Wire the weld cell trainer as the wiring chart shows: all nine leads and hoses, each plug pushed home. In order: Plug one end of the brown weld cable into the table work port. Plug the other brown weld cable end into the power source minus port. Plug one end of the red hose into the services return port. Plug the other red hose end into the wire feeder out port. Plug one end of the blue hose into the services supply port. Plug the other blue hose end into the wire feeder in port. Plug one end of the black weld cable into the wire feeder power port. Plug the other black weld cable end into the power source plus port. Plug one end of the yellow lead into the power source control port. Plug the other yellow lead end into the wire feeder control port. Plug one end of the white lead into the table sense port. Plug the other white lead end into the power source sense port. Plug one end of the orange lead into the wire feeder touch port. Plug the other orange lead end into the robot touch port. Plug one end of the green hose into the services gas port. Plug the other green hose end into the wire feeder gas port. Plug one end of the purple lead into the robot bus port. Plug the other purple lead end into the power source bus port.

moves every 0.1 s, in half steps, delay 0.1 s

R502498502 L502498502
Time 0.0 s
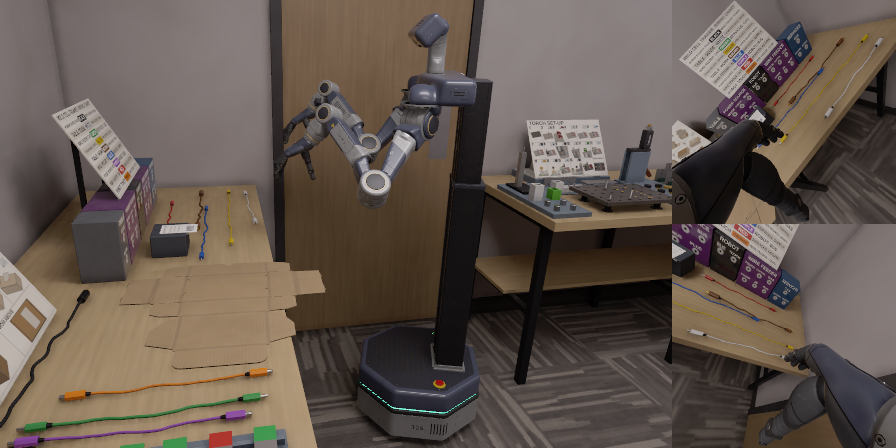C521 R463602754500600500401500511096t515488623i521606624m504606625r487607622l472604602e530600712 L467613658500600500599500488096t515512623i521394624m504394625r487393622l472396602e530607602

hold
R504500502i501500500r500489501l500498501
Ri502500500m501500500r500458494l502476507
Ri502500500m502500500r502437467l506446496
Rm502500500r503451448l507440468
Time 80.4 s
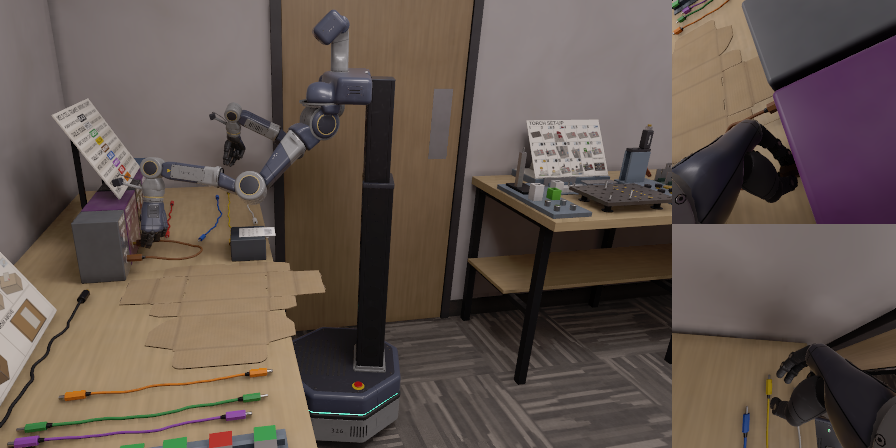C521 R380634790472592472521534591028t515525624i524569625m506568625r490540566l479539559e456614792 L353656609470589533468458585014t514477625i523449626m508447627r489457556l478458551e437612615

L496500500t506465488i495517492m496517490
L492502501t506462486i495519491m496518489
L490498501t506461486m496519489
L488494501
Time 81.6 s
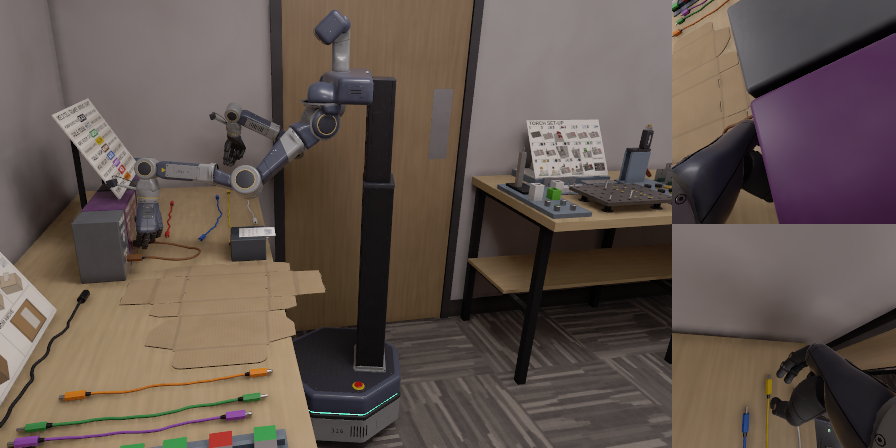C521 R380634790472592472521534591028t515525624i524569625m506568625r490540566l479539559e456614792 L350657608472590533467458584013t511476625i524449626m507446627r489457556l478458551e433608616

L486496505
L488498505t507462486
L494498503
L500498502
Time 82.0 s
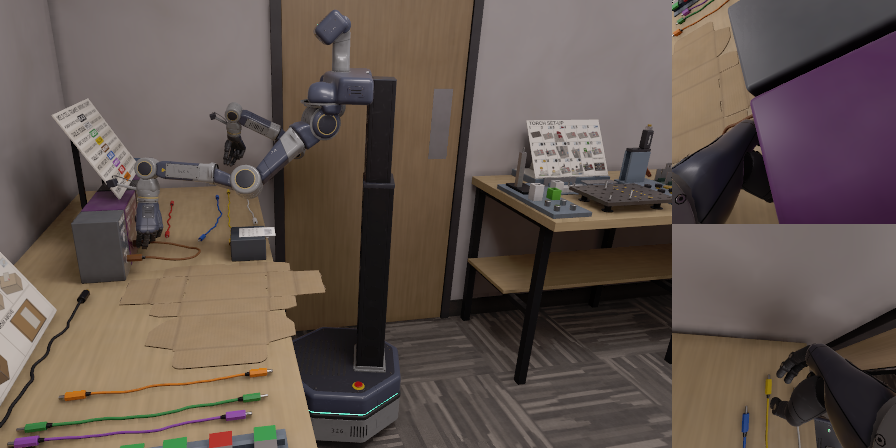C521 R380634790472592472521534591028t515525624i524569625m506568625r490540566l479539559e456614792 L350657609471590533467458584013t511476625i524449626m507446627r489457556l478458551e433608616

L502498502e505502492
hold
hold
hold
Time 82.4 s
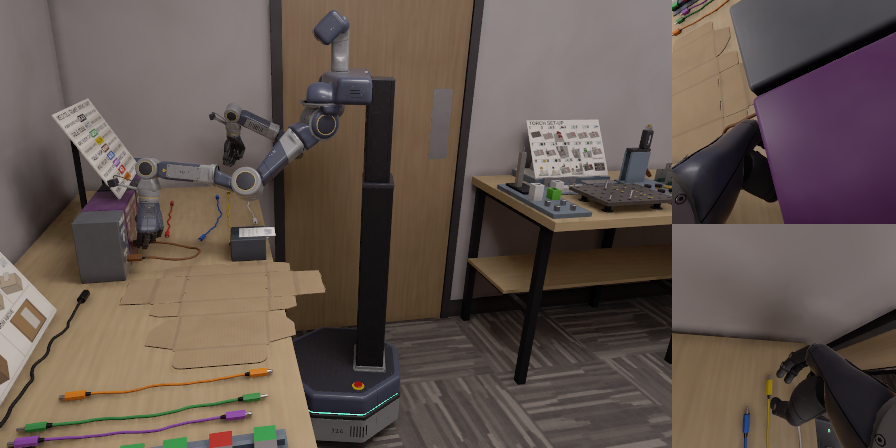C521 R379634790472592472521534591028t515525624i524569625m506568625r490540566l479539559e456614792 L350657609471590533467458585013t512476625i524449626m507446627r489457556l478458551e434609615

L502498504
L506498504t504471492i496515494m498515492
Lt501490498i499505498m499505497
Lt499501500i499499500m500499500
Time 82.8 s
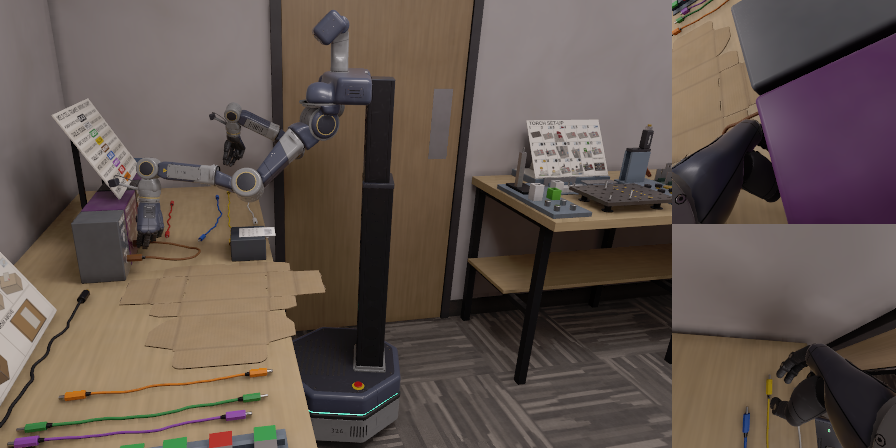C521 R379634790472592472521534591028t515525624i524569625m506568625r490540566l479539559e456614792 L350657609470590533467458585014t512476625i525449626m507446627r489457556l478458551e435609615

Lt499502500i500495501m500498500
Lt500502499i500493501m500497499
Lt500503499i500495500m500496499
Lt501506499i500486498m500485498r500502504l501502502
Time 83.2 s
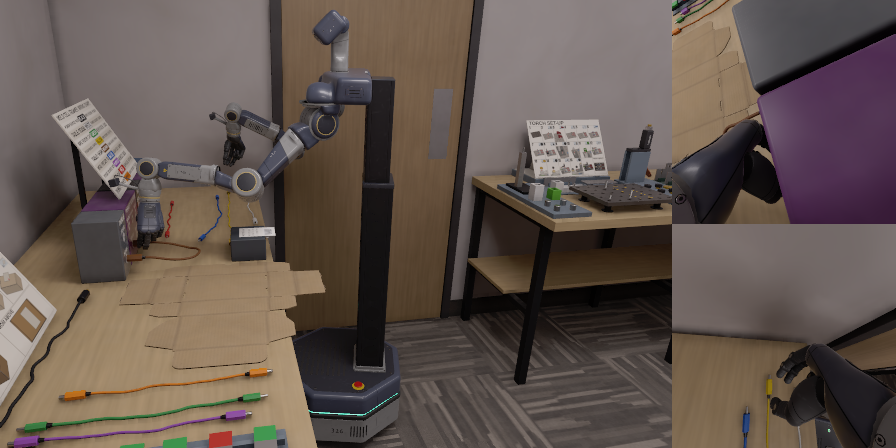C521 R380634790472592472521534591028t515525624i524569625m506568625r490540566l479539559e456614792 L350657609470589533467458585020t512479625i524446627m507443627r489457556l478458551e435609615

Lt502501500i501480497m500488499r500501503l500501503
Lt502496500i500486496r500502506l501502506
Lt502493501i500494500m500499500r500500504
Lt501494500i500501501r500500504l500500503
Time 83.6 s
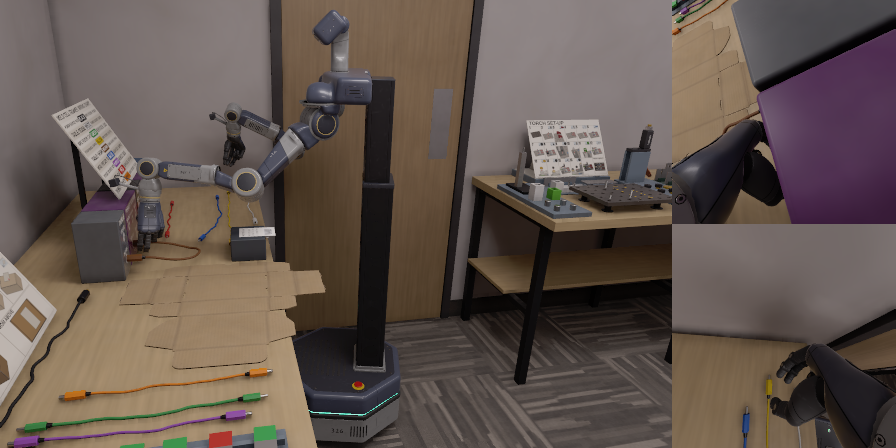C521 R380634790472592472521534591028t515525624i524569625m506568625r490540566l479539559e456614792 L351657609470589533468458585035t514480624i524429624m507431626r490459561l479461556e435609615

Li500502501r500500502l500500502
Lr500500502l500500502
Lt501498500
L504496498t501498500r500501501
L508486495t501497500r500501501
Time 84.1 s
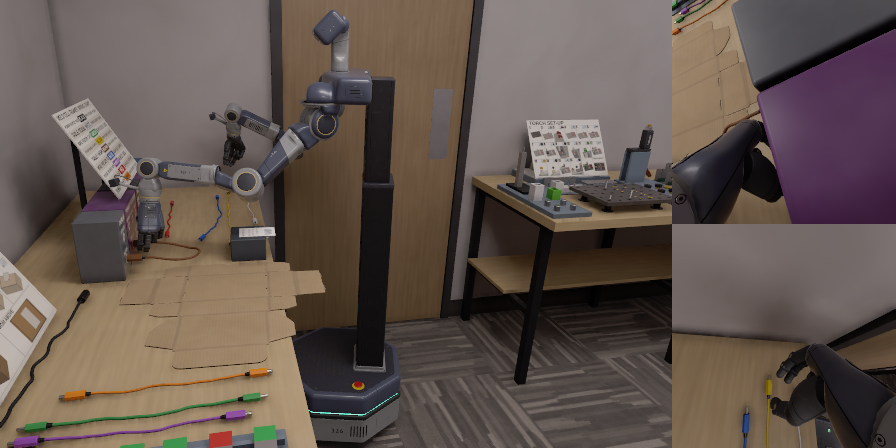C521 R380634790472592472521534591028t515525624i524569625m506568625r490540566l479539559e456614792 L351657609470589533468458585031t514476625i524431625m507431626r490459565l478461559e435609615

L515474491i500501500
L527458494498504500500
L542446502496510500500t500500499r500500501
L561436513492518501500t500501500
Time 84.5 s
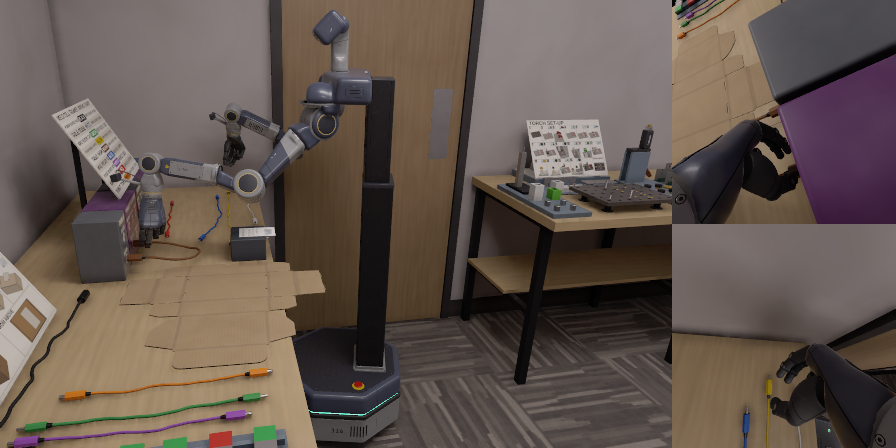C521 R379634790472592472521534591028t515525624i524569625m506568625r490540566l479539559e456614792 L354651608471590533468458585028t515474625i524432625m507431626r490460565l478461559e437610613

L572432524490524503500e540524479
L566444526490522503500e532518483
L548462520494516501500
L529478513496510500500
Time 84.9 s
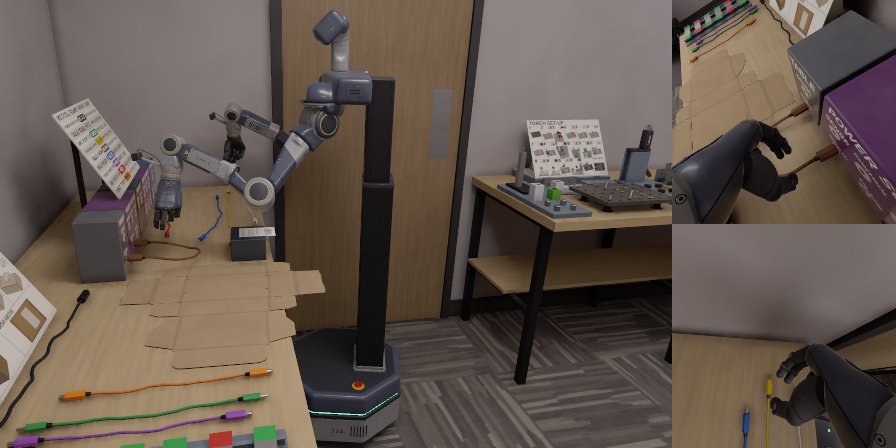C521 R380634790472592472521534591028t515525624i524569625m506568625r490540566l479539559e456614792 L367638612473591531482464592028t515475624i524432625m507431626r490460566l478461559e445616609

L514488505
L506494503500502500500
L504496500
L504498500
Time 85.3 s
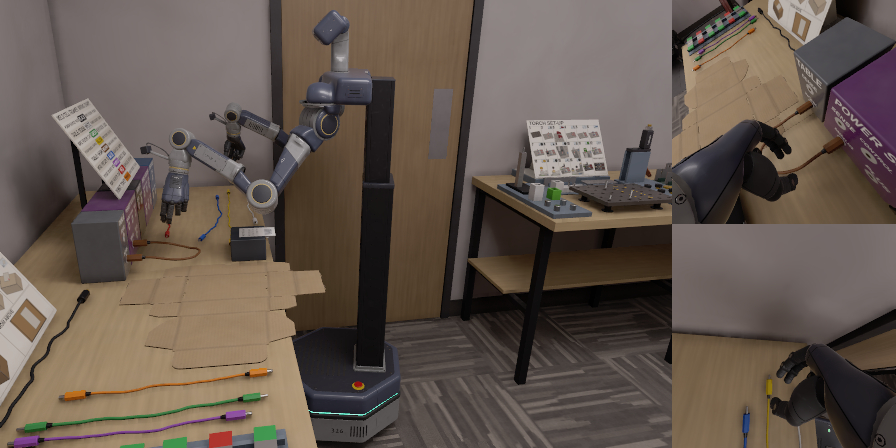C521 R379634790472592472521534591028t515525624i524569625m506568625r490540566l479539559e456614792 L371635614475592530487466593028t515475625i524432625m507431626r490460566l478461559e447617608

hold
hold
hold
hold
R513496487504482500500 L500496528494514497500m500501500
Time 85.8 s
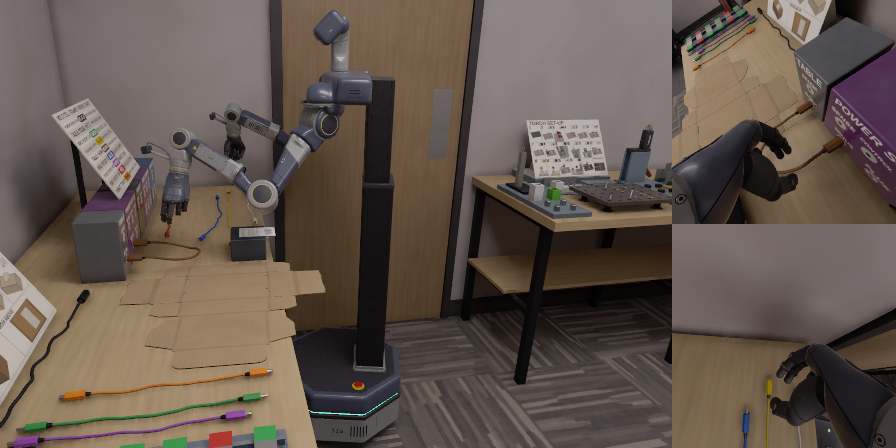C521 R380634790472592472521534591028t515525624i524569625m506568625r490540566l479539559e456614792 L371635614475592530487466593028t515475625i524432625m507431626r490460566l478461559e447617608

R528494472508460499500 L497494560490530497500t500499499
R542490457510442499500 L494490590484542497500t500499500
R549488446512428501500e547516512 L493490610480552496500i500499500e466484521
R555488441514420503500e555516515 L491488624478558500500t500495499i500502500m499503499r500500499e462480525
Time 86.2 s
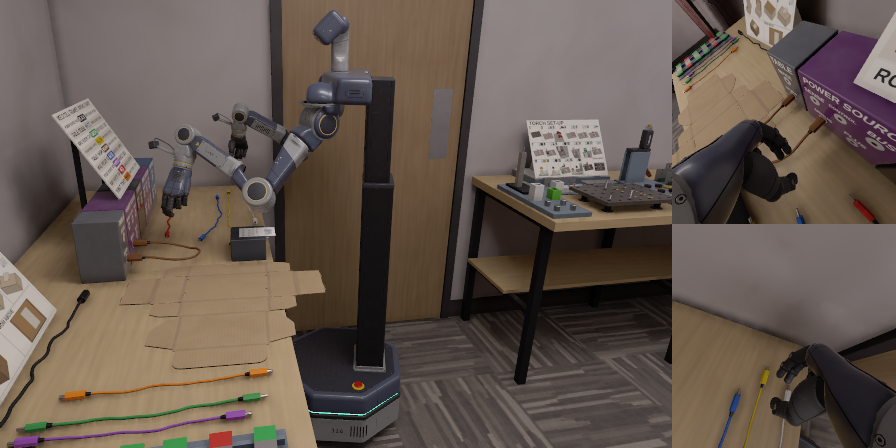C521 R386633783482594470489528595028t515525624i524569625m506568625r490540566l479539559e461617793 L370633629484595527510475596027t515474624i524432625m507432626r490460566l478461559e444616611

R558488437514416505500e559516513 L493488630476562502500t500499500m500502500r501500500e461480533
R560488435513414507500e562518507 L493488632478564504500t500495499m500503499r500500499e459478539
R560488435511412509500e564518504 L493490630479562506500t500501500m500500501r500500501e460478541
R560486435509412513500e566516502 L495490626479558510500t500497500i500502500m500502500r500500499e464478541
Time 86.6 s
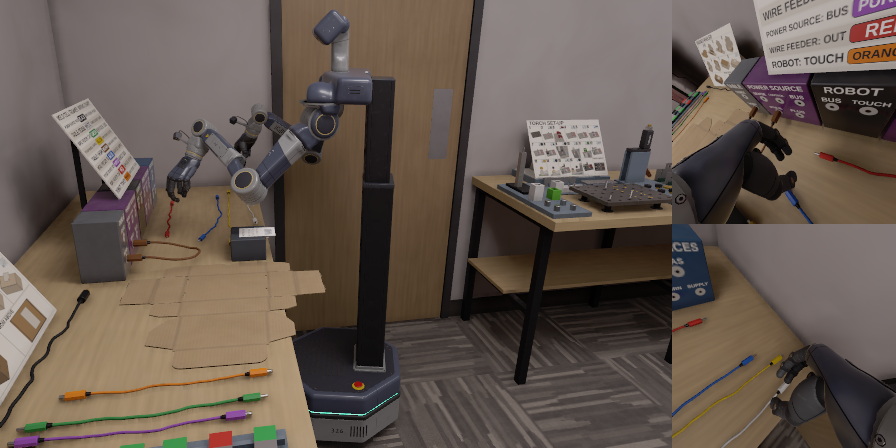C521 R399631769496597474432517572028t515525624i524569625m506568625r490540566l479539559e474621795 L368631657493599514554492584021t515471624i524434625m506435625r490460566l478461559e435611618

R560486435507414513500e566514498 L496490616481554510500t500502500i500499500m499500500r500500501e468480539
R560488437505418512500e563512493 L498492594487546509500t500501501i500500501m500499500e477484532
R555488441503422514500e557508495 L498494568491534509500m500499500e486488523
R544490452501436512500e545504496 L499496536497518506500i500501500
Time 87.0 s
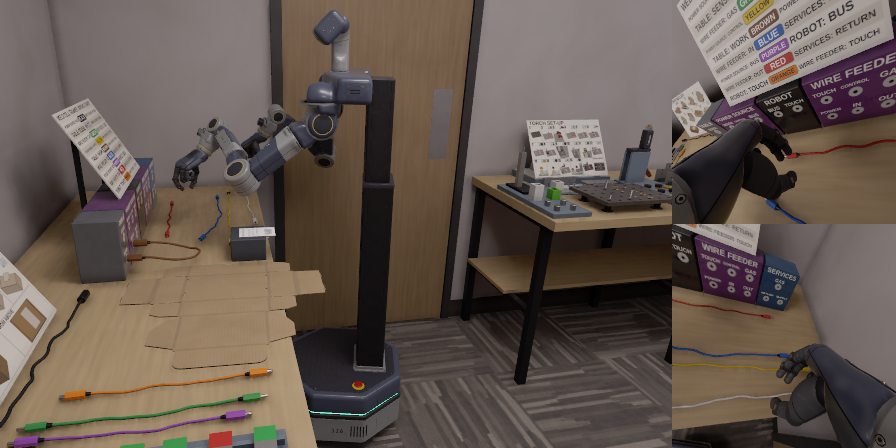C521 R412628755502598479402505517028t515525624i524569625m506568625r490540566l479539559e489624795 L367630680489599504581506558023t515472624i524434626m506434625r490460566l478461559e428607626

R533492465499454508500
R518496479498474504500
hold
L502500498
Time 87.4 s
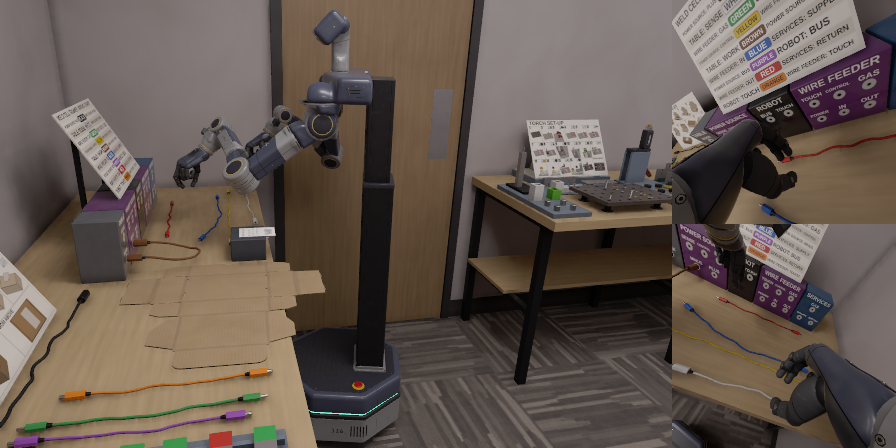C521 R418627749502598479401499487028t515525624i524569625m506568625r490540566l479539559e496625794 L367629683488599505584508554022t515472625i524435625m506434625r490460567l478461559e427606628

hold
hold
hold
B503499497
B512496489
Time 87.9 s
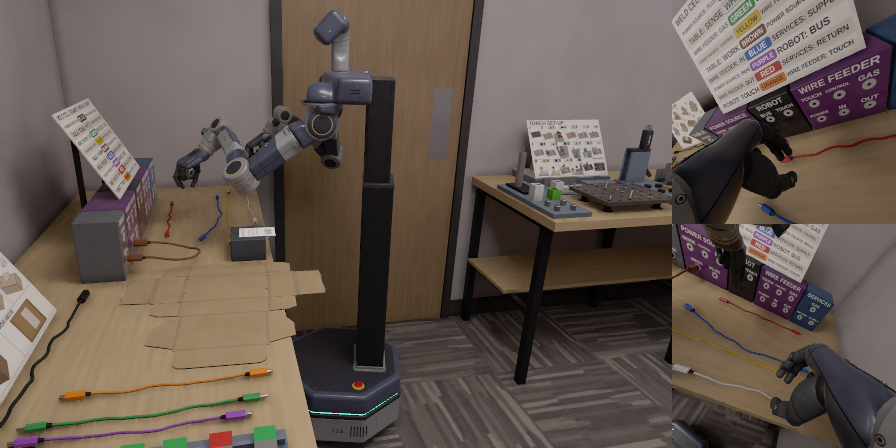C521 R418627749502598479401500487028t515525624i524569625m506568625r490540566l479539559e496625794 L367629683488599505584508554022t515472625i524435625m506434625r490460567l478461559e427606628

B524492477
B535488467
B543485460
B547483455
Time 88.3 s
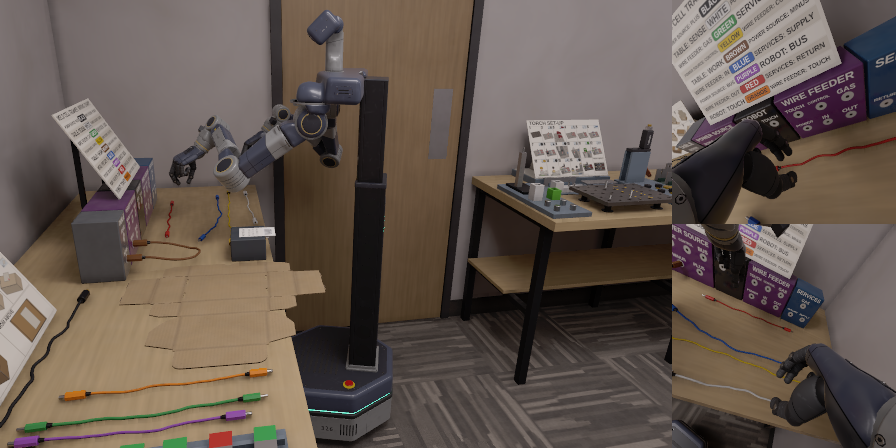C521 R413626758501598479400499494028t515525624i524569625m506568625r490540566l479539559e493625798 L358629695488599506587508548022t515472625i524435625m506434625r490460567l478461559e414606637

B547483454
B545484457
B539487463
B529490471
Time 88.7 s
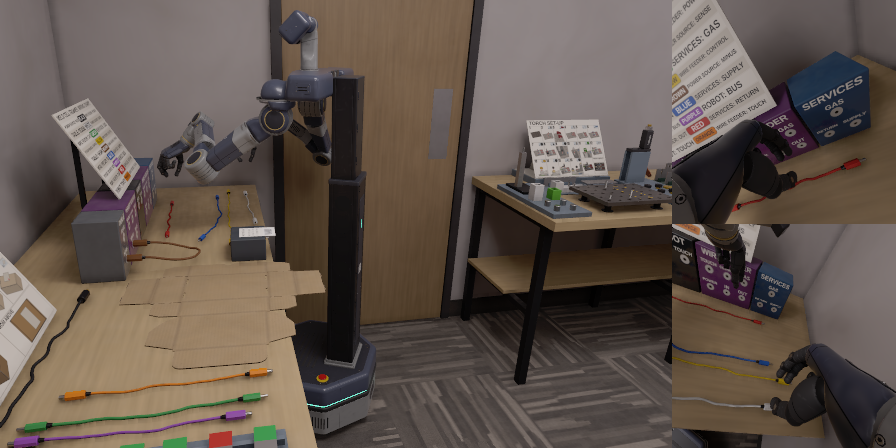C521 R401627780498598479400500507028t515525624i524569625m506568625r490540566l479539559e487625808 L338630726489599507593507536022t515472625i524435625m506434625r490460567l478461559e387606659

B517494482
hold
hold
hold
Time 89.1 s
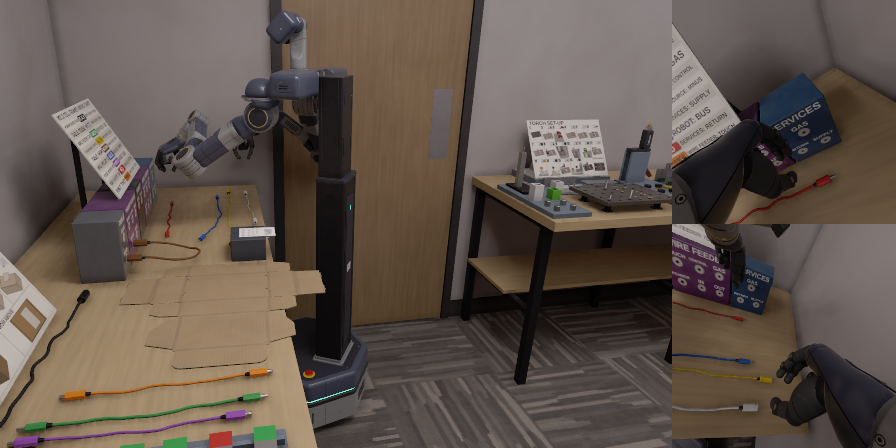C521 R398627790497598479401500513028t515525624i524569625m506568625r490540566l479539559e486625813 L332630740490599507595508530022t515472625i524435625m506434625r490460567l478461559e376606670

hold
hold
hold
R502500500
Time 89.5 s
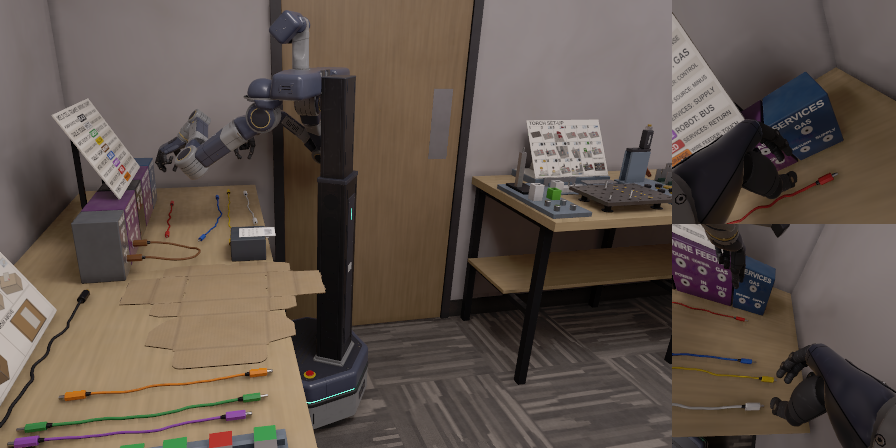C521 R399627789497598479401500513028t515525624i524569625m506568625r490540566l479539559e486625813 L332629738490599508595508531022t515472625i524435625m506434625r490460567l478461559e377606669

hold
hold
hold
L502518498
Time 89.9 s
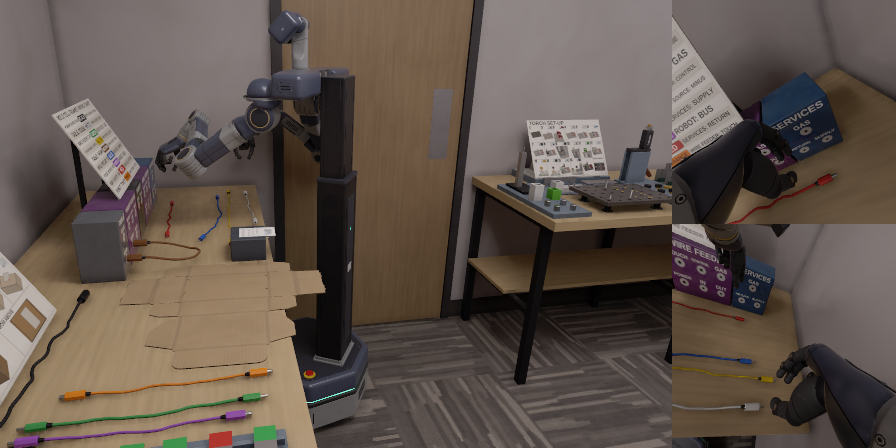C521 R399627789497598479401500513028t515525624i524569625m506568625r490540566l479539559e486625812 L332629739489599508595508530022t515472625i524435625m506434625r490460567l478461559e377606670

L502538498
L502558498
L501568496
L503574495e521526490
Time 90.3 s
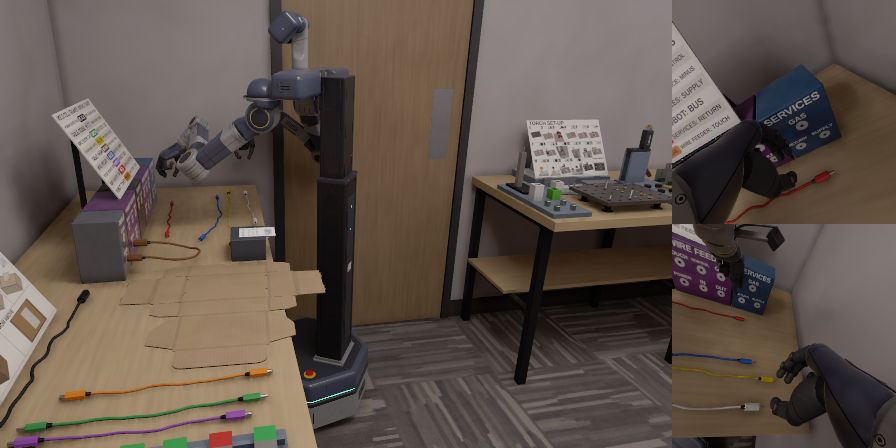C521 R399627789497598479401500513028t515525624i524569625m506568625r490540566l479539559e486625812 L332637739490599508595508531022t515472625i524435625m506434625r490460567l478461559e379610669

L503572495500498502500e519522493
L501556496e515518495
L502540498e510512498
L502522498
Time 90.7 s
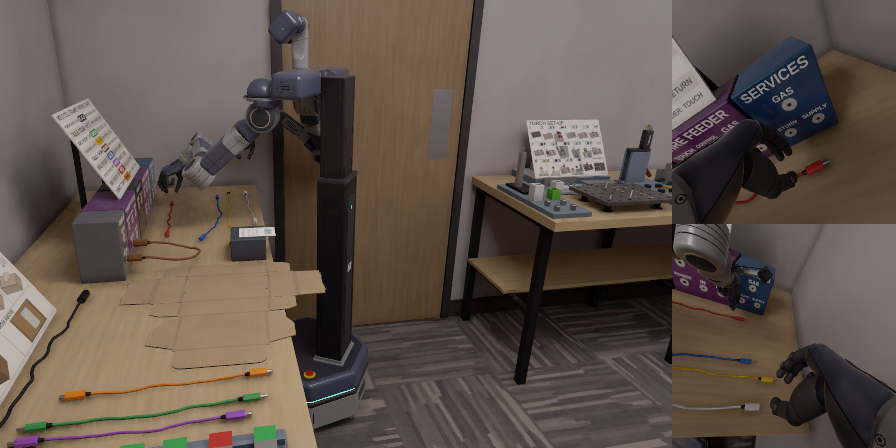C521 R399627789497598479401500513028t515525624i524569625m506568625r490540566l479539559e486625812 L332652738489599507595508531022t515472625i524435625m506434625r490460567l478461559e384615667

L502510498
L502502498
hold
hold
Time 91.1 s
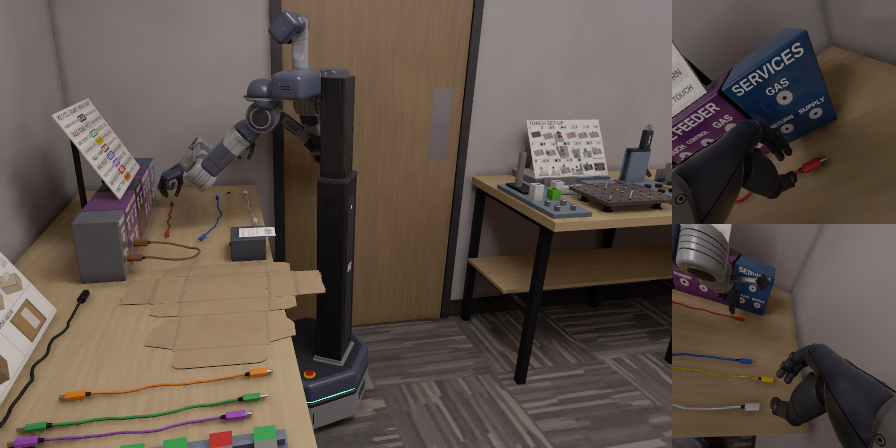C521 R399627789497598479401500513028t515525624i524569625m506568625r490540566l479539559e486625813 L332656738489599507595508531022t515472625i524435625m506434625r490460567l478461559e384616667

L499508508
L497518519
L494524523
L494528521
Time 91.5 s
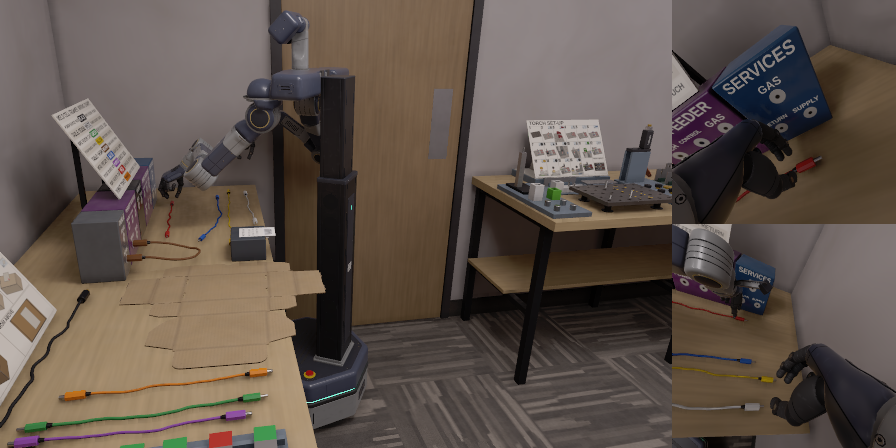C521 R399627789497598479401500513028t515525624i524569625m506568625r490540566l479539559e486625813 L332659741489599507595508531022t515472625i524435625m506434625r490460567l478461559e384616669

L498532513
L501532504
L502524498
L502518498
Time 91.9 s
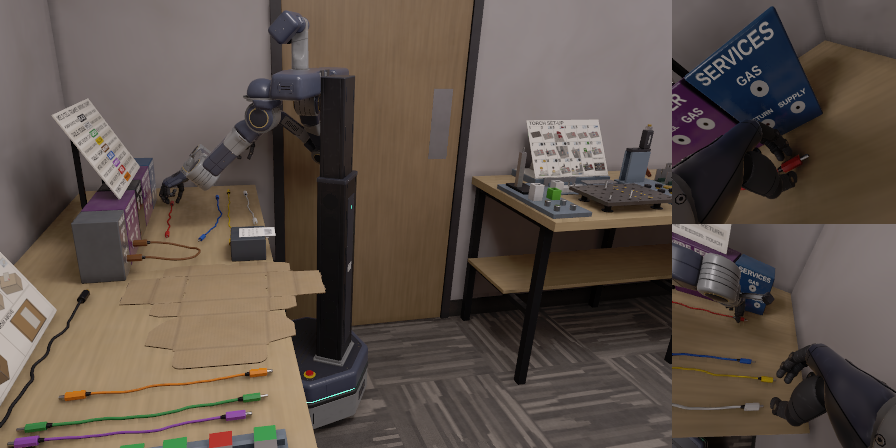C521 R399627789497598479401500513028t515525624i524569625m506568625r490540566l479539559e486625813 L331666743489599507595508531022t515472625i524435625m506434625r490460567l478461559e385617672

L502510498
Lr500500499
Lt500495500i500505500m500505500
hold
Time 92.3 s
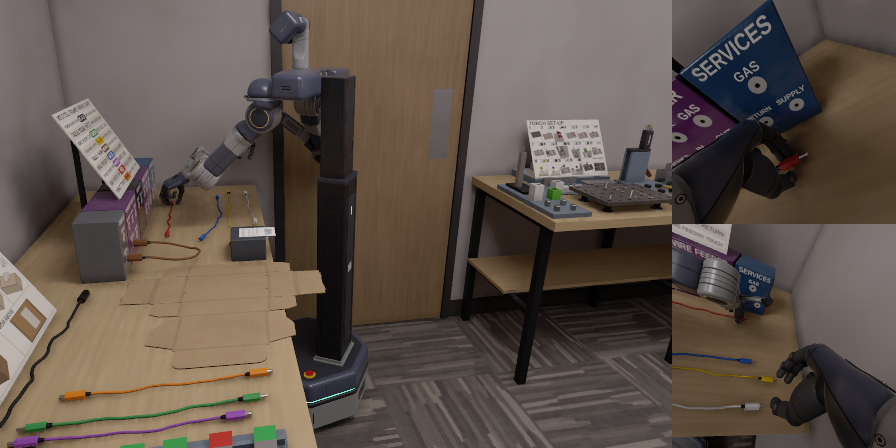C521 R399627789497598479401500513028t515525624i524569625m506568625r490540566l479539559e486625813 L331666743489599508595508531021t515471624i524435625m506434625r490460566l478461559e386617672

Lt500494500i500505500m500505500
Lt501493500i500506500m500505500
Lt500493500i500505500m500505500
Lt501497499i500506500m500500499
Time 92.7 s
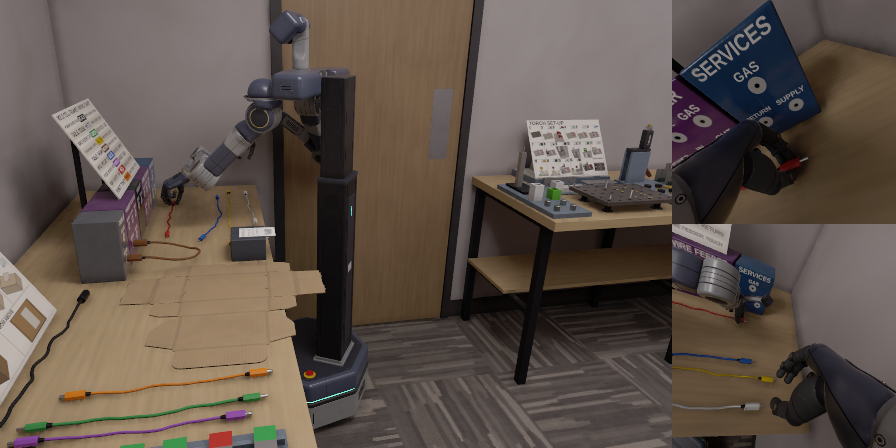C521 R399627789497598479401500513028t515525624i524569625m506568625r490540566l479539559e486625813 L331666744489599508595508531013t514469626i524442626m506440626r490460566l478461559e386617672

Lt501491497i499503499m500503498
Lt502483494i498505497m500506497r500500498l501500498
Lt502476492i498508496m499510496r500500497
Lt503476492i498510496r500500497l501500497
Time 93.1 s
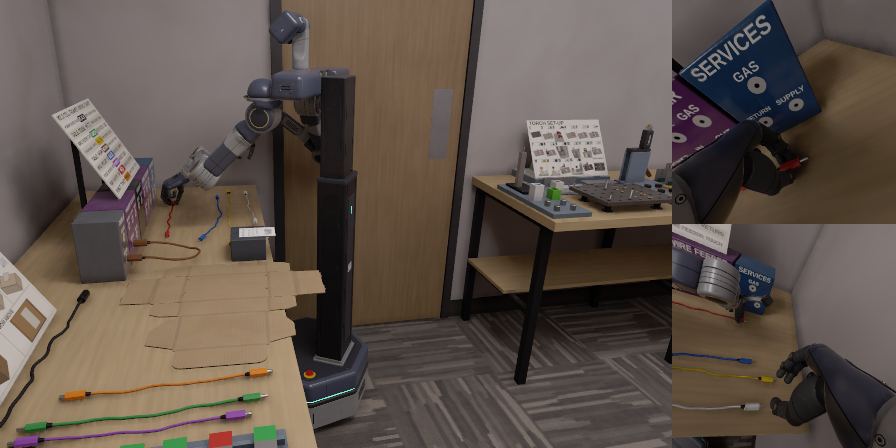C521 R399627789497598479401500513028t515525624i524569625m506568625r490540566l479539559e486625813 L331667744489599508595508531010t515467625i524442626m507441625r490460565l479461558e386617672

Lr500500497
Lt502478492r500500497l501500498
Lr500500497l500500498
Lr500500497l500500498
hold
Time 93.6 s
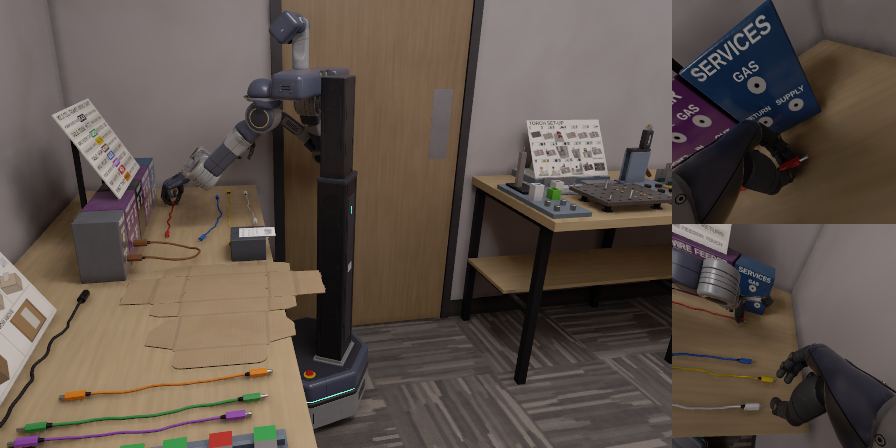C521 R399627789497598479401500513028t515525624i524569625m506568625r490540566l479539559e486625813 L331667744489599508595508531009t515466625i524442625m506441625r490460560l479461554e386617672

Lr500499497l500499498
hold
L500500498
L500488500r499499499l500499499
L502474502500494498500
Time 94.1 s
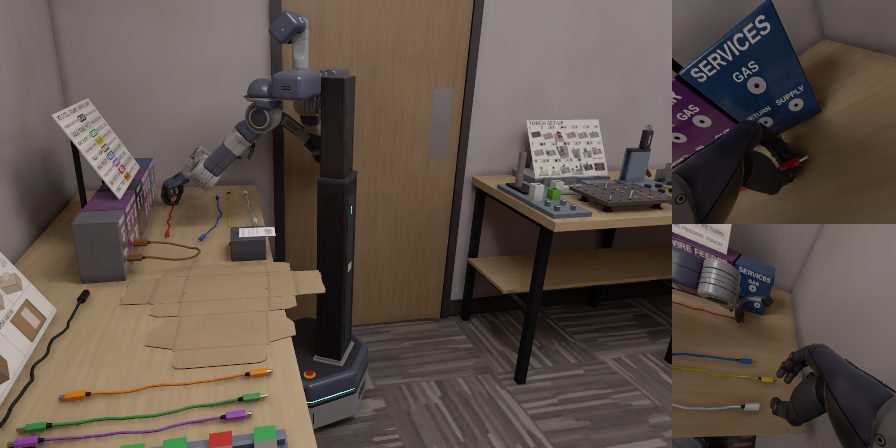C521 R399627789497598479401500513028t515525624i524569625m506568625r490540566l479539559e486625813 L331666744489599507595508531009t514466625i524442626m506441625r490459557l479460552e386617672

L507462505501488496500e485482519
L515460505503474493500i498511496r500498499l500499499e485478531
L523464504506458487500
L531472501509444482500
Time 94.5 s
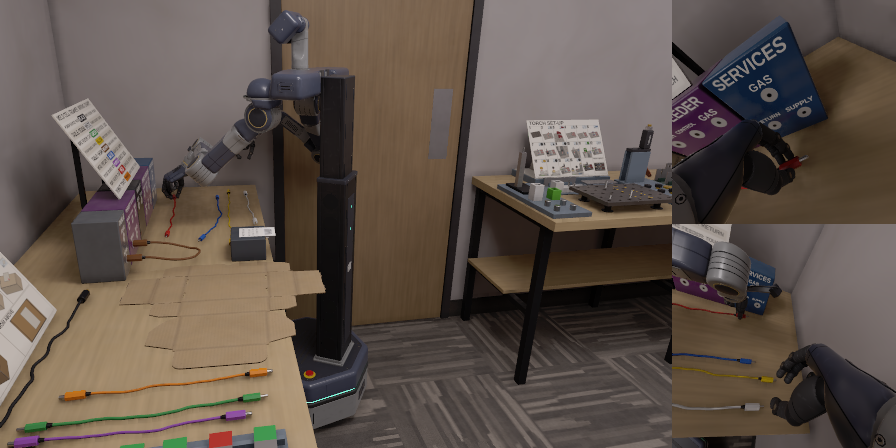C521 R399627789497598479401500513028t515525624i524569625m506568625r490540566l479539559e486625812 L333659745492599508589503545009t514466625i524442625m506441625r490457556l478458551e383614676

L538478497513434481500
L542480497515428483500
L544482494519424482500e508498535
L541486493522424484500e510502523
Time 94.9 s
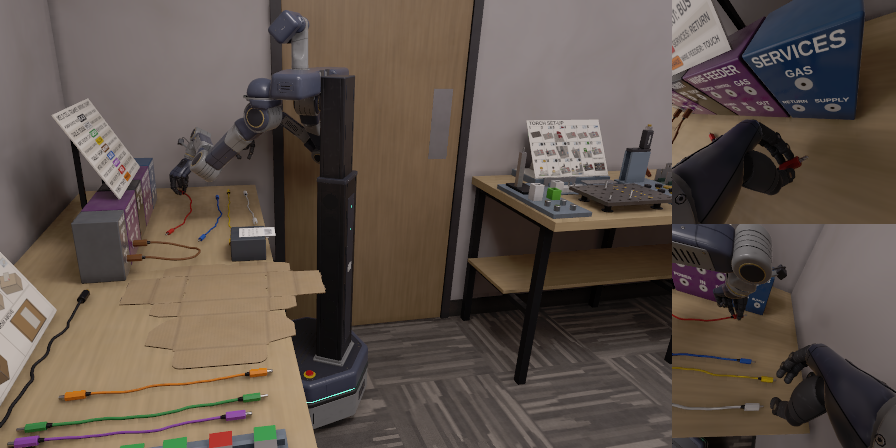C521 R399627790497598479401500513028t515525624i524569625m506568625r490540566l479539559e486625812 L341654745500599517555486582009t514466625i524443625m506441625r490457556l478458551e385613687

L535492494522426488500e501500508
L525502492523428492500e494498491
L510508490524430496500e502508487
L501512492520442499500e513516492
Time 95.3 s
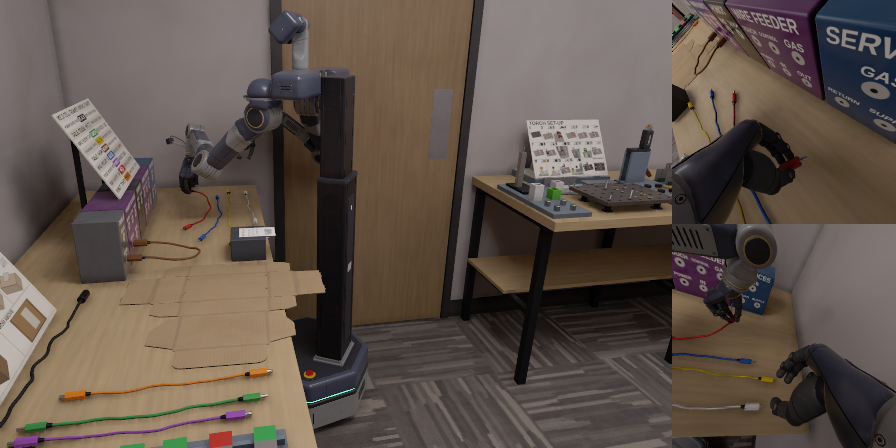C521 R399627790497598479401500513028t515525624i524569625m506568625r490540566l479539559e486625813 L348653745493594532502468595009t514466625i524443625m506441625r490457556l478458551e385613688

L497514494514458502500e511514496
L497510494508472501500
L497506496504486501500
L498502498502494502500
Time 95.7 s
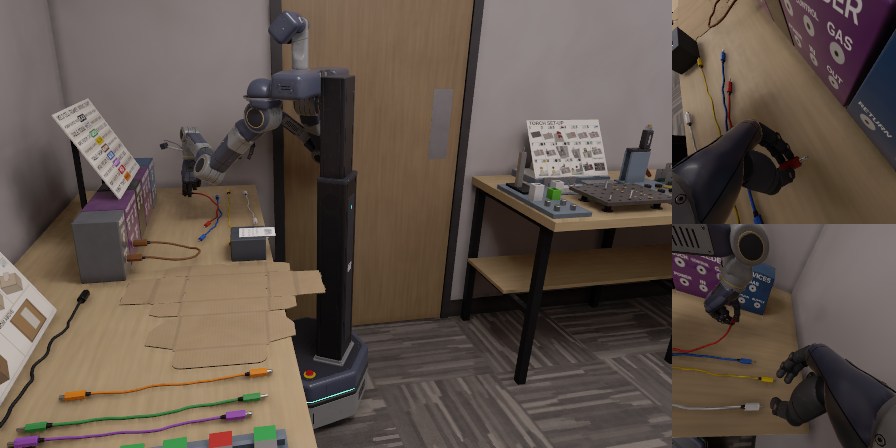C521 R399627789497598479401500513028t515525624i524569625m506568625r490540566l479539559e486625813 L347656744482591538475459588009t514466625i524443625m506441625r490457556l478458551e388616687

hold
hold
L502500498502500500500
hold
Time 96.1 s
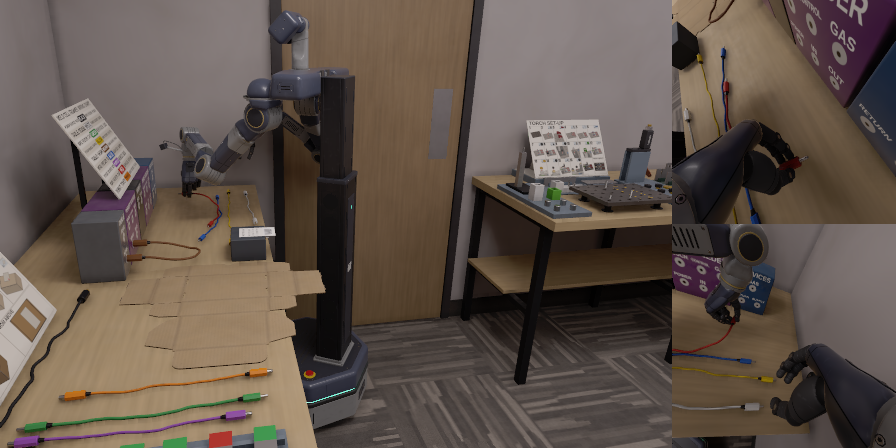C521 R399627789497598479401500513028t515525624i524569625m506568625r490540566l479539559e486625813 L346656744481591538474458587009t514466625i524443625m506441625r490457556l478458551e388617687

hold
L502498498
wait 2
L484498493
L465498486500498500500
L446500483
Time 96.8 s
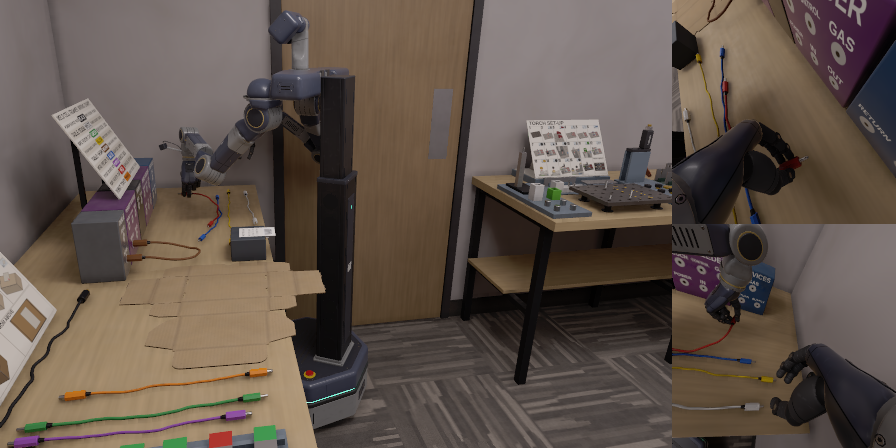C521 R399627789497598479401500513028t515525624i524569625m506568625r490540566l479539559e486625813 L345656744481590539474458587009t514466625i524443625m506441625r490457556l478458551e387616686

L438500480500498502500
L444498481
L459498487
L478498492
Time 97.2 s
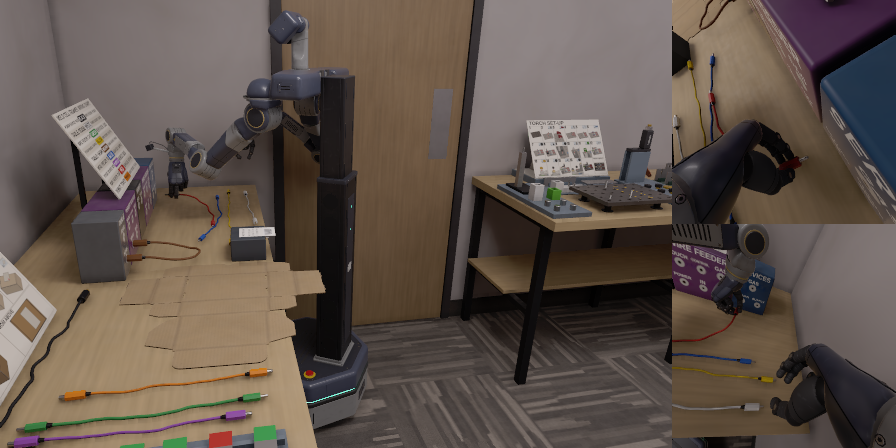C521 R399627789497598479401500513028t515525624i524569625m506568625r490540566l479539559e486625813 L332656740481590538472458586009t514466625i524443625m506441625r490457556l478458551e383612687

hold
hold
hold
L491500497498498502500
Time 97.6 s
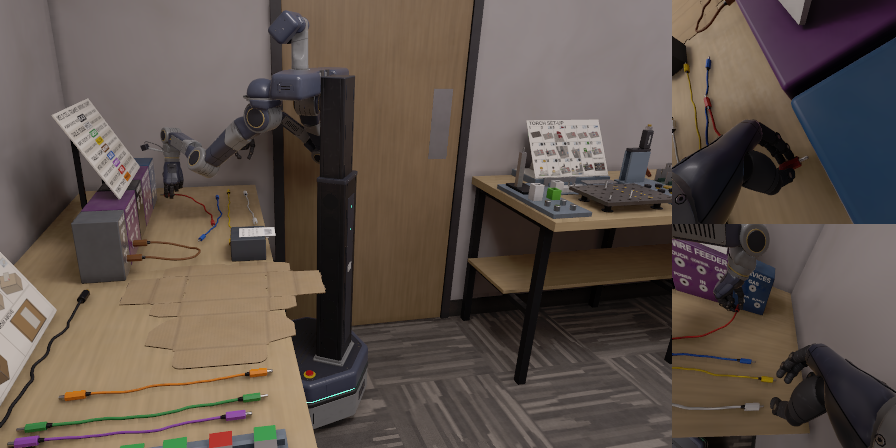C521 R399627789497598479401500513028t515525624i524569625m506568625r490540566l479539559e486625813 L329656739480590538473458586009t514466625i524443625m506441625r490457556l478458551e382610687

L481500495
L479498494500498502500
L481498493500498502500
L485498495
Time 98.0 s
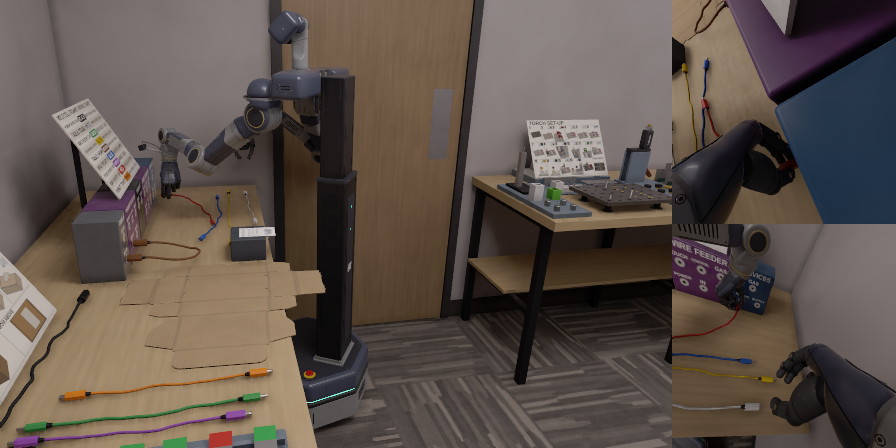C521 R399627789497598479401500513028t515525624i524569625m506568625r490540566l479539559e486625813 L326656739479590537472458586009t514466625i524443625m506441625r490457556l478458551e381608688

L489498496
L491498497
L495498497
hold
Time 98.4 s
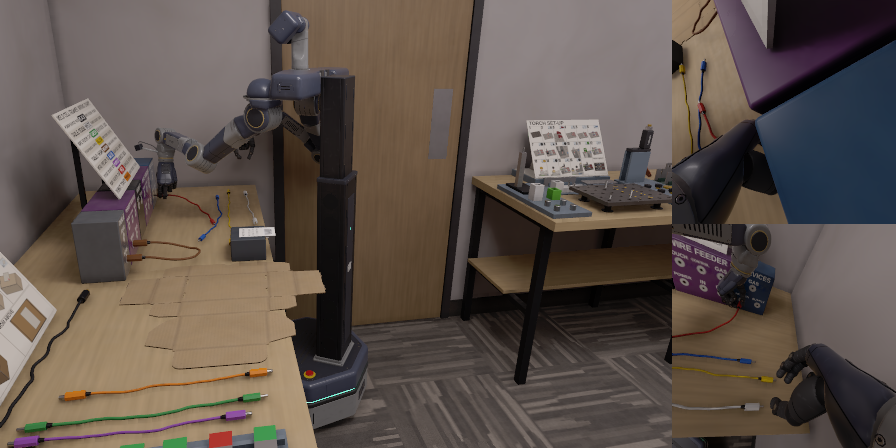C521 R399627789497598479401500513028t515525624i524569625m506568625r490540566l479539559e486625813 L322656738478590537472458586009t514466625i524443625m506441625r490457556l478458551e380606689

hold
hold
hold
L495500497t503475491i498513495m500512495
L489498496t504469486i497517493m500515492
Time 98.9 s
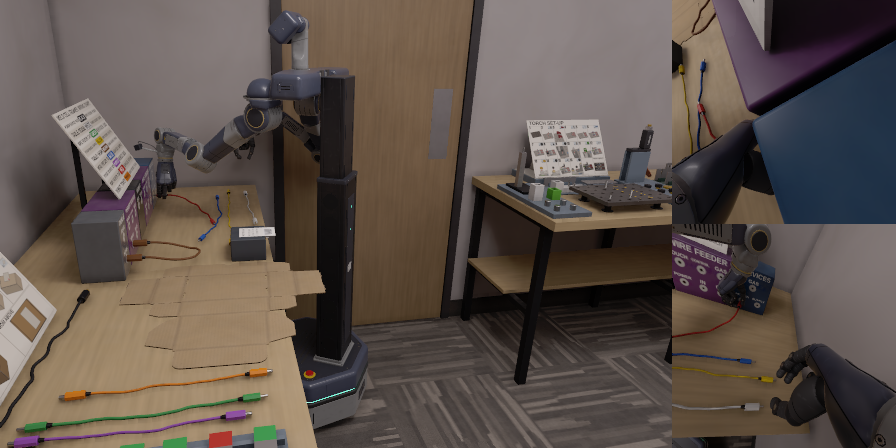C521 R399627789497598479401500513028t515525624i524569625m506568625r490540566l479539559e486625813 L322656738478590537472458586009t514466625i524443625m506441625r490457556l478458551e380606689

L487496496t504468486m499516492
L487494496500500502500
L487498498
L486500500t506468486
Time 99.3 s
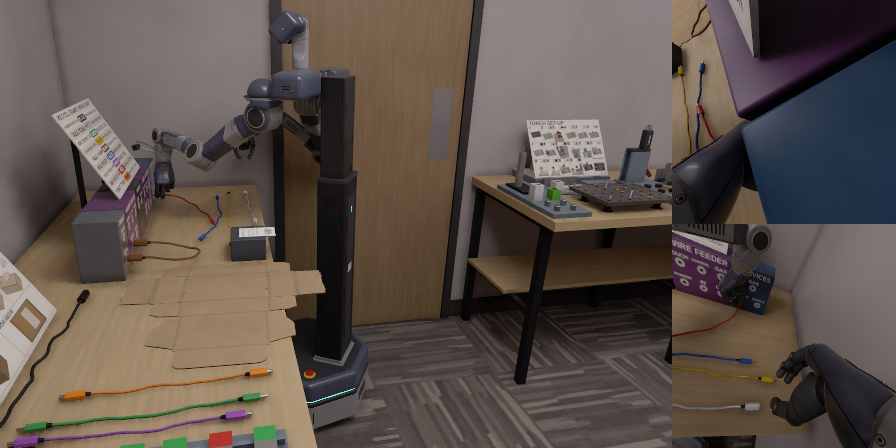C521 R399627789497598479401500513028t515525624i524569625m506568625r490540566l479539559e486625813 L320656737479591537472458586009t513466625i524443625m505441625r490457556l478458551e379605690

L486498498
L483496495
L481496493
L481496493
